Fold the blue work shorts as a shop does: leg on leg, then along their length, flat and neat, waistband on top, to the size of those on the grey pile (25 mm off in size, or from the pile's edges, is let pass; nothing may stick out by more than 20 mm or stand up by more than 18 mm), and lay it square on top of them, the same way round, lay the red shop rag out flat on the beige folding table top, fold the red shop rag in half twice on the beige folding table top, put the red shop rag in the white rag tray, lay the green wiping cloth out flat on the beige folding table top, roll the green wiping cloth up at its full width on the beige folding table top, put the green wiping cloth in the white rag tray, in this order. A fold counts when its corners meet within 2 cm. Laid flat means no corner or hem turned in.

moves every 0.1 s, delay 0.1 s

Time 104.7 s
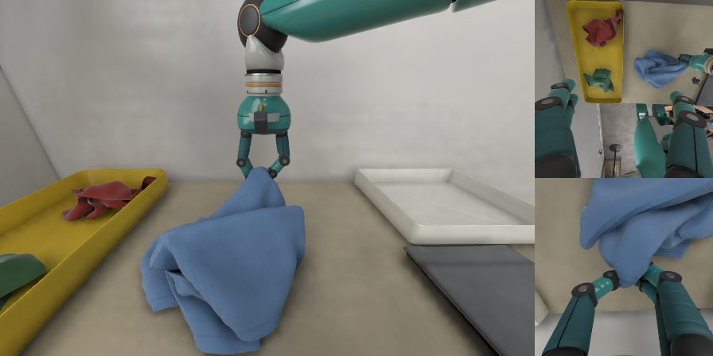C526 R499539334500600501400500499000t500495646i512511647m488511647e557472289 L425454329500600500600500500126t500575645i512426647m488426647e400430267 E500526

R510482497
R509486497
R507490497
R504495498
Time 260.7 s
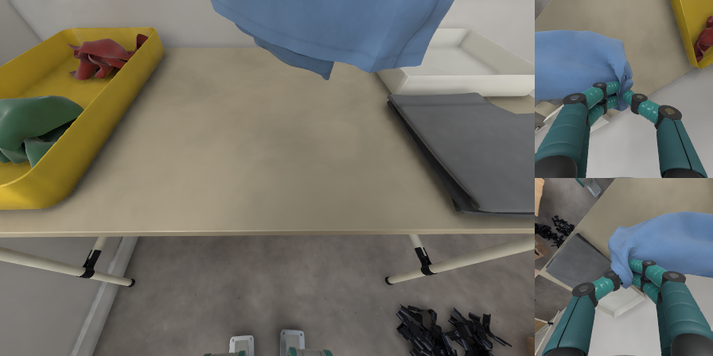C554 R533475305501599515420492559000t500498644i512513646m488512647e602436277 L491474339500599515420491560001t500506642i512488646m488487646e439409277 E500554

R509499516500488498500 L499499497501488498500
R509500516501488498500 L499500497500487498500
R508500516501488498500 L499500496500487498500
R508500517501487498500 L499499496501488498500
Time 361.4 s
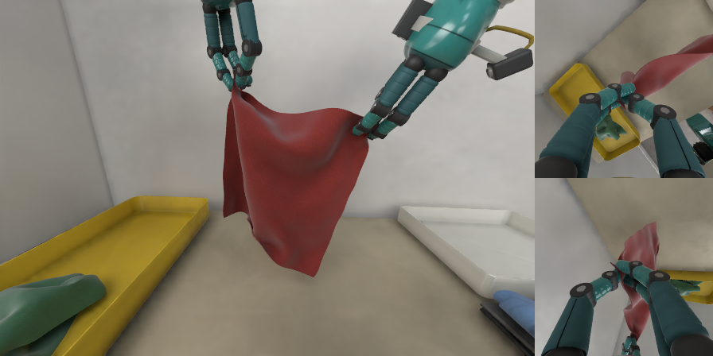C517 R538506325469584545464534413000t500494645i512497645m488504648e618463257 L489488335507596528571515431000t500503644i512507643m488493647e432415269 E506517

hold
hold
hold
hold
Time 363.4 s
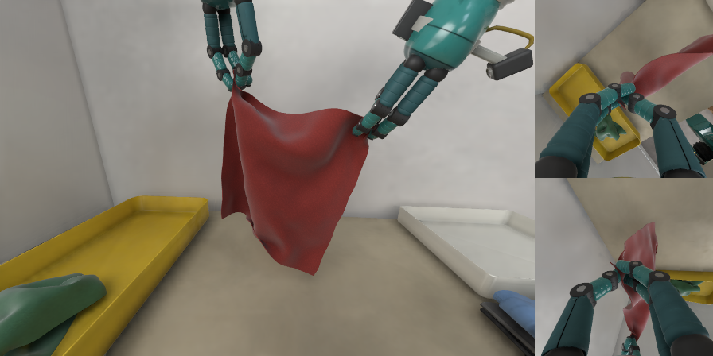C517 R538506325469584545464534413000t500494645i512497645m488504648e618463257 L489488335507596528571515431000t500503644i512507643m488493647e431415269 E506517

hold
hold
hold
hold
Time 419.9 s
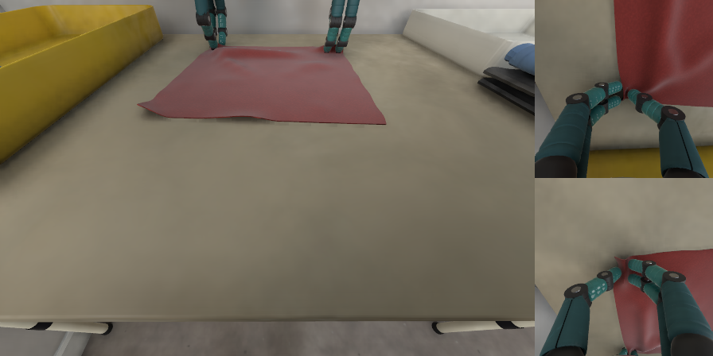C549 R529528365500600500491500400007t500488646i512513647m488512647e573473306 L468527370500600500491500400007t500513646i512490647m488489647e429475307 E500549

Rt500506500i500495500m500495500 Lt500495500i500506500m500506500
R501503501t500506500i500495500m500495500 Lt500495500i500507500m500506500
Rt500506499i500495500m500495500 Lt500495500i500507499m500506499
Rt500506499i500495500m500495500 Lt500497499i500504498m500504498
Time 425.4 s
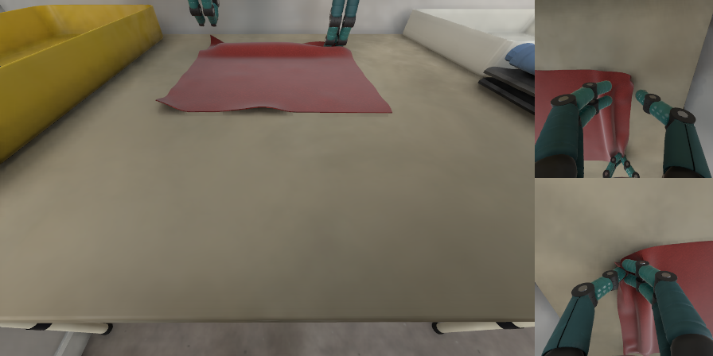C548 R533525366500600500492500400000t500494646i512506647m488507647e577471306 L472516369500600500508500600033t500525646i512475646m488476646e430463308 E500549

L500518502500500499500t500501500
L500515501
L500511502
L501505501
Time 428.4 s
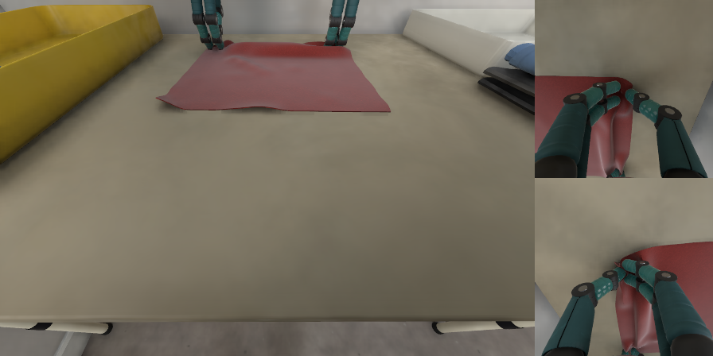C549 R529527366500600500491500400000t500494646i512506647m488507647e573473306 L469527370500600500508500600005t500510646i512488647m488488647e428470308 E500549

Lt500493499i500505500m500506500
Lt500494499i500505500m500506500
Li500506500m500507500
L499503500t500498499i500506499m500502499
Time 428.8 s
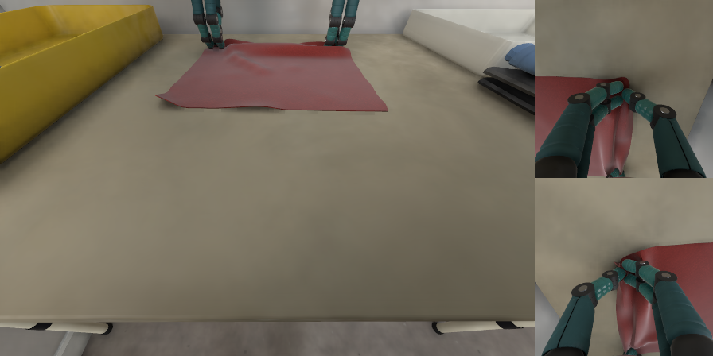C549 R529527366500600500491500400000t500494646i512506647m488507647e573473306 L469527370500600500508500600000t500506647i512491647m488492648e428470308 E500549

Li500507499
Lt500493497i500504498m500506497
Lt500488494i500508496m500510496
Lt500482491i500511494m500514494
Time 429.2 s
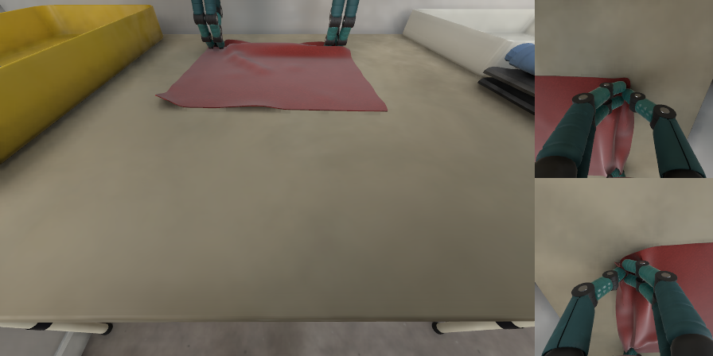C549 R529527366500600500491500400000t500494646i512506647m488507647e573473306 L469527370500600500508500600000t500506647i512495647m488493647e428470308 E500549

Lt500482490i500511494m500515493
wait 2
R501502500 L500502500t500485492
R501500499 L500500499
R500498499 L500497499
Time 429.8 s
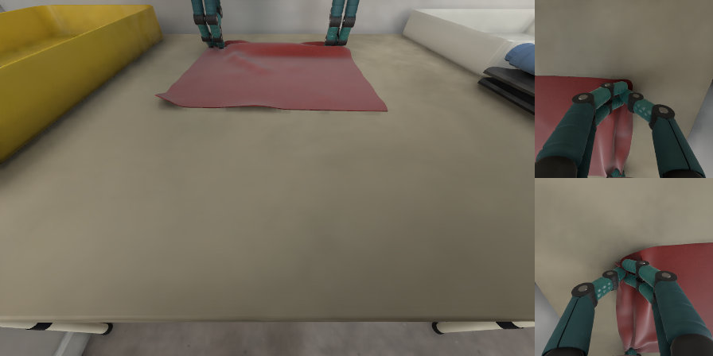C548 R533525366500600500492500400000t500494646i512506647m488507647e577471306 L472525370501600500508500600000t500503645i512497646m488494647e431468307 E500549

R500494498 L499493498m500510496
R500489497 L500490497
R500488497 L500489497i500506498
R499490497 L501489497
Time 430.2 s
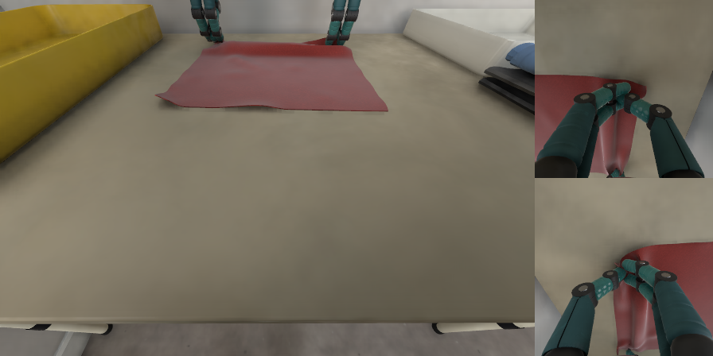C548 R533522365500600500492500400000t500495646i512506647m488507647e579470306 L472523369500600500508500600000t500497643i512501644m488501645e430467307 E500549

R499492498 L500491498
R499493499 L500494498t500508503i500494503m500495502
L500497499
hold
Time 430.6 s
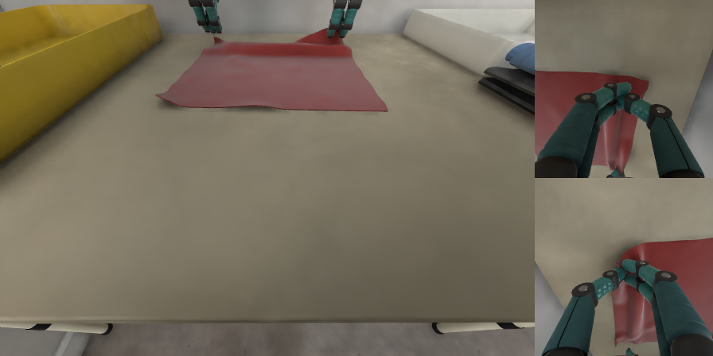C548 R533519364500600500492500400000t500495646i512506647m488507647e579468306 L472519368500600500508500600000t500498643i512501644m488501645e429465307 E500549

Lt500506502
L500500500
hold
Lt500504502i500497501m500498501
Lt500503502
hold
Lt500504502
Lt500506502i500496502m500497501
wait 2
Lt500503502i500497501m500498501
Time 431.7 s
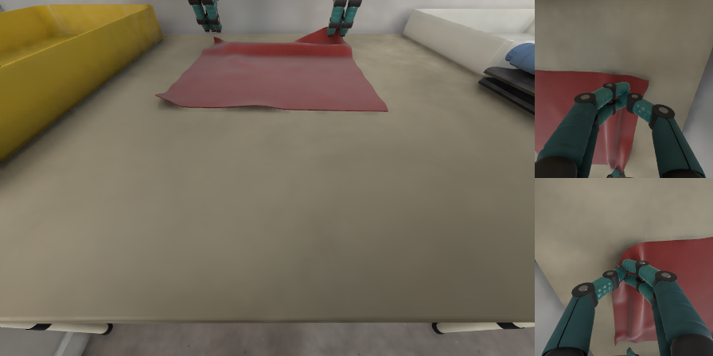C548 R533518364500600500492500400000t500495646i512506647m488507647e579468306 L472518368500600500508500600000t500499643i512500645m488500645e429465307 E500549

Lt500502501i500498500m500499500
hold
Lt500504502i500497502m500497501
Lt500502501i500498501m500499500
Lt500501501i500499501
Lt500503501i500498501m500498501
Lm500498501
Li500497501
Lt500502501i500498501m500499500
Lt500501501i500499500m500500499
Lt500501500
Lt500501500
Lt500499500i500501500m500501500
Lt500497499i500502499m500503499
hold
Lt500502501i500498501m500500501
Lm500499501
Lt500503501
Lt500504502i500497502m500498501
Lt500503501i500497501
hold
Lt500504502i500497501
Lt500502501i500498501m500499500
Lt500501501i500499501m500500499
Li500498501m500499500
hold
Lt500503501
Li500497501m500498501
hold
Lt500501500i500499500m500500501
Lt500500501i500499500m500501500
Lt500500501i500499500
Lt500501501m500499500
Lt500506502i500496502m500496501
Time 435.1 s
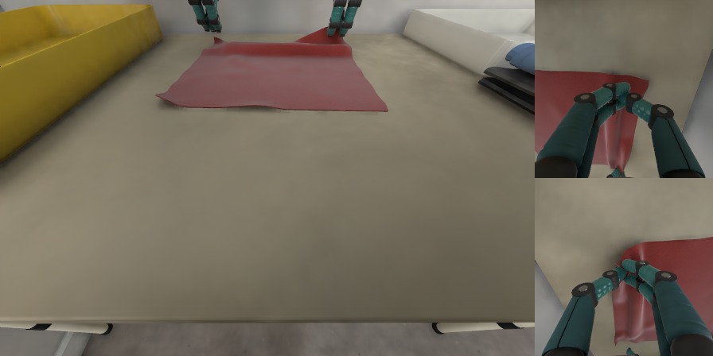C548 R533518364500600500492500400000t500495646i512506647m488507647e579468306 L472518368500600500508500600000t500499643i512500644m488499645e429465307 E500549

Li500495502
Lt500504501i500497501m500498500
Lt500499500i500500501m500501499
Lt500498499i500502499m500503499
Lt500497499i500502499m500503499
Lt500502500i500499500m500500501
Lt500502501i500498501m500499500
hold
Lt500499500i500500501m500501499
Li500501500
Lt500501500i500499500m500501500
Lt500502501i500498501m500499501
Li500498501
Lt500500501i500499500m500501500
Lt500502501i500498501m500499500
Lt500503501i500497501m500498500
Lt500505502i500496502m500497501
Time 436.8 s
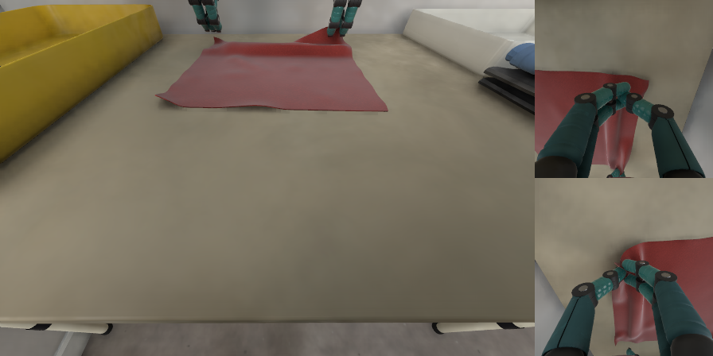C548 R533518364500600500492500400000t500495646i512506647m488507647e579468306 L472518368500600500508500600000t500500643i512500645m488500645e429465307 E500549

Lt500502501i500498501m500499501
Lt500499500i500500499m500501500
Lt500501500i500499500m500501500
Lt500503501i500498501m500499500
Lt500502501i500498501
Lt500499500i500500501m500501499
Li500501500
Lt500501500i500499500m500501500
Lt500503502i500497501m500498501
Lt500503501i500497501
Lt500501501i500499501m500500499
Lt500502501i500498501m500499500
Lt500501500i500499500m500499500
Lt500502501m500500501
Lt500501500
Lt500499500i500501500m500502499
Lt500501501i500499501m500500499
hold
L500500501t500503501i500497501m500498501
L502500503499501500500t500513502i500488502m500489502
L503500506t500523503i500476502m500479502
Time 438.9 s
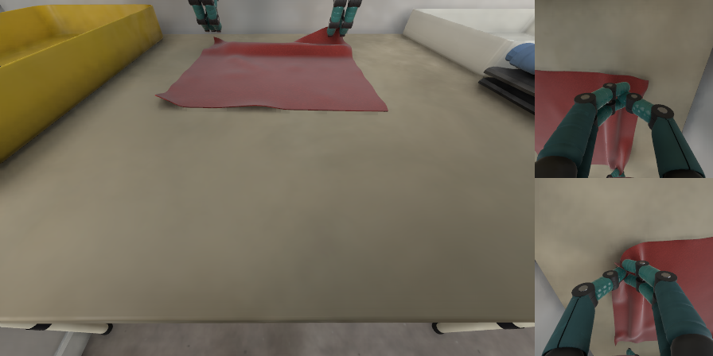C548 R533518364500600500492500400000t500495646i512506647m488507647e579468306 L472518368500600500508500600000t500499643i512500645m488499645e429465307 E500549

L504500508498501501500t500528503i500471502m500474502
L504500509497502501500t500525502m500476501
L504501507497502501500t500514500
L502503505498502501500
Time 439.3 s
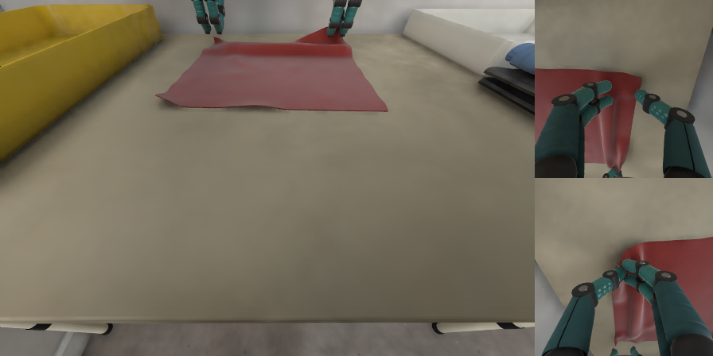C548 R533518364500600500492500400000t500495646i512506647m488507647e579468306 L474518372500600496510504599036t500527646i512473647m488474647e437463308 E500549

L501505503i500498500
L500507502
L500510501
L500511500
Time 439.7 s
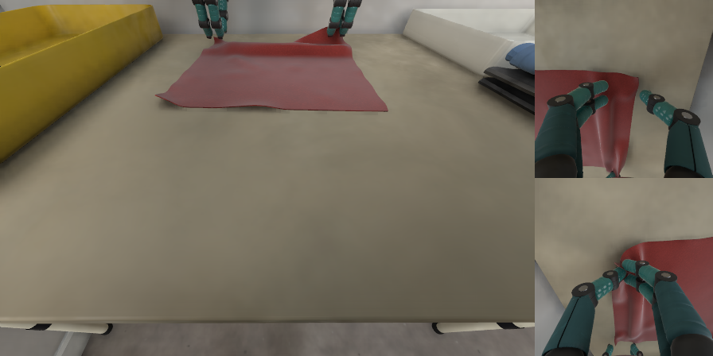C548 R533518364500600500492500400000t500495646i512506647m488507647e579468306 L474521373499600494512506599044t500531646i512470647m488470647e443463308 E500549

L500509500
L500506500
L500503500
hold
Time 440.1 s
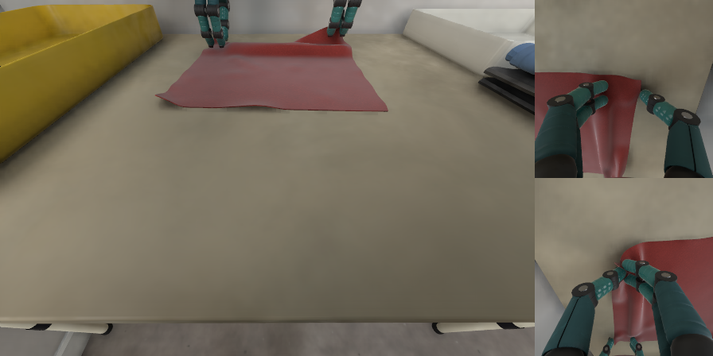C548 R533518364500600500492500400000t500495646i512506647m488507647e579468306 L474524373499600494512506599044t500531646i512470647m488470647e443465308 E500549

hold
L500501500
L500502500
L500503500
L500503500
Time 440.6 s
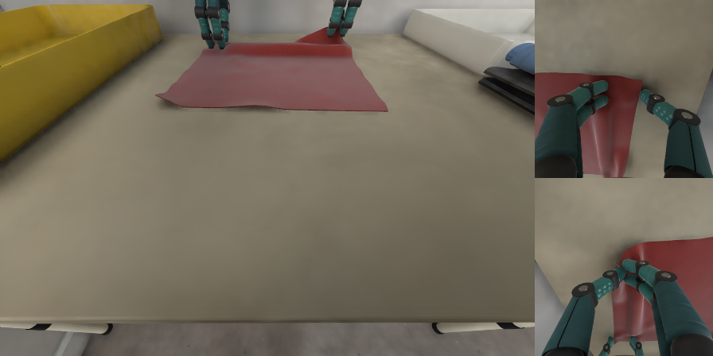C548 R533518364500600500492500400000t500495646i512506647m488507647e579468306 L474525373499600495512506599044t500531645i512470647m488470647e443465308 E500549

L500504500
hold
hold
L500504499t500502501
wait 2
Lt500495501i500507500m500507500
Lt500489500i500512500m500512500
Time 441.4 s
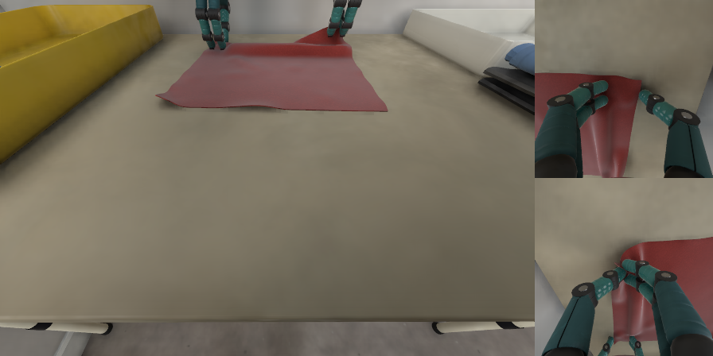C548 R533518364500600500492500400000t500495646i512506647m488507647e579468306 L474525373499600496511505599043t500530645i512470647m488470647e443465308 E500549

L500504499498500500500t500492500i500508500m500508500
Lt500493498i500504499m500504499
Lt500488496i500508497m500508497
Lt500484494i500511496m500511496
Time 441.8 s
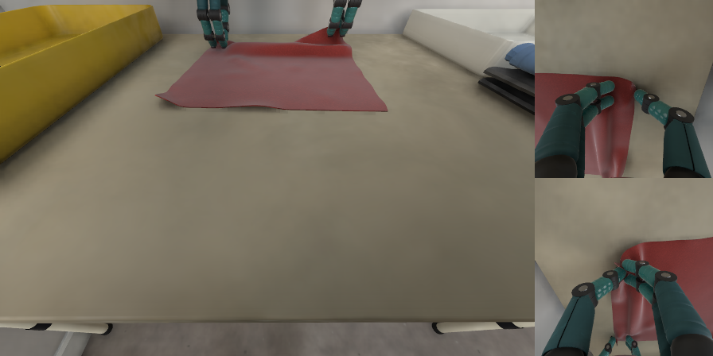C548 R533518364500600500492500400000t500495646i512506647m488507647e579468306 L474525373499600495511505599027t500523645i512479647m488479647e444465308 E500549

L499502498498500500500t500486496m500510497
L500501499i500507499m500507499
L500501500t500496500i500505500m500504500
L500502500t500499501i500502501
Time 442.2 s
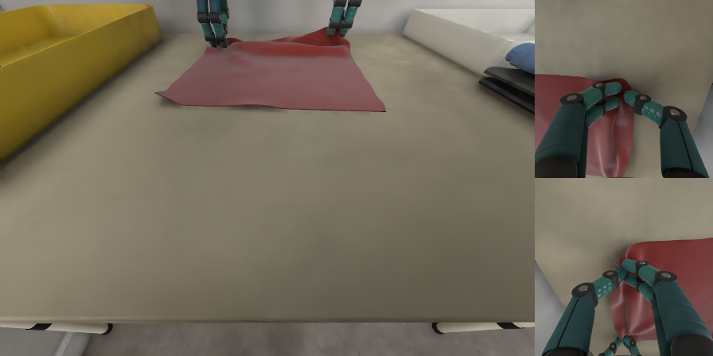C548 R533518364500600500492500400000t500495646i512506647m488507647e579468306 L474526373499600493511507599003t500508640i512489643m488488643e445465308 E500549

L500503500499500500500t500501502i500501501m500499501
L500504500t500502502i500500501m500498502
Lt500503502i500499502m500497502
Lt500504502
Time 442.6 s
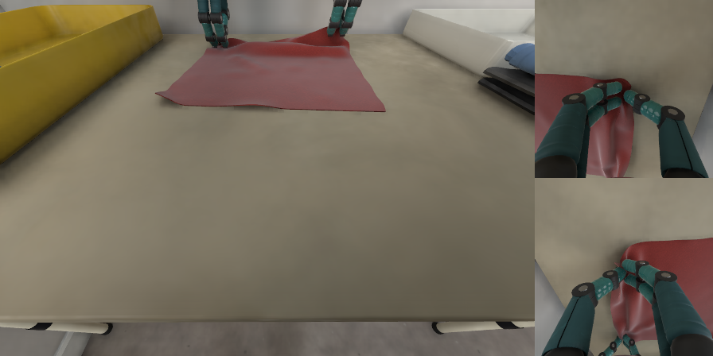C549 R529520364500600500491500400000t500495646i512506647m488507647e575470306 L471528373499600492512508599002t500509642i512489644m488489644e442467309 E500549

L500504500499500500500t500504502i500498501
Lt500504502i500498501m500498501
Lt500504502
L500504500499499500500m500498501
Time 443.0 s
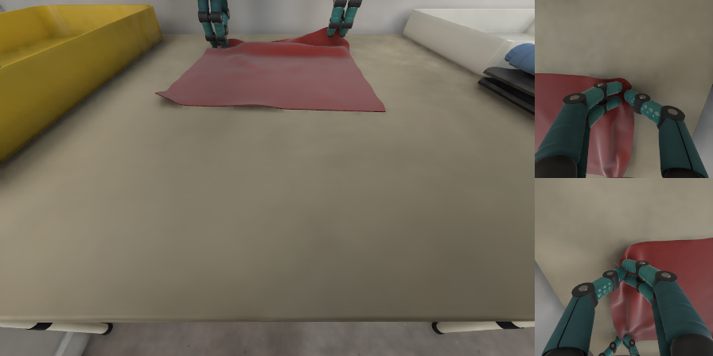C548 R533518364500600500492500400000t500495646i512506647m488507647e579468306 L474526373499600492512508599003t500509643i512489645m488488645e448464308 E500549

Lt500505502
Li500497501
Lm500498501
hold
hold
